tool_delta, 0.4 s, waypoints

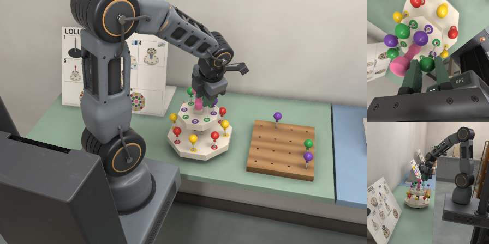R 23 665 843, -14 96 23, 49 27 -83, 26. Base. Camera 894, -4 67 74, 100 6 0

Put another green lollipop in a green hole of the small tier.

R500502508503499500494 B500500500
